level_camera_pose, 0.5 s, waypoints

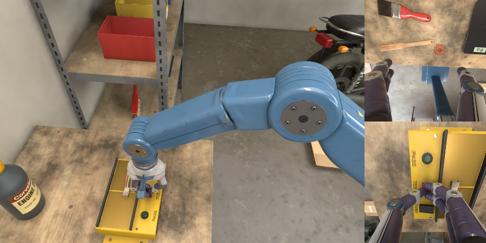R -77 688 351, -1 100 0, -100 -1 3, 0, tips 0 -7 145, 12 5 147, -12 5 147. L -44 541 -229, 0 100 0, 9 0 100, 126, tips 0 75 145, 12 -74 147, -12 -74 147. Camera 761, 2 75 66, 100 -2 0
R481672338499600500400499503000t500500500i500500500m500500500 L489635193500600500509500600126t500500500i500500500m500500500

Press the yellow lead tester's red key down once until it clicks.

R481666338499600500400499503000t500515493i500489495m500489495
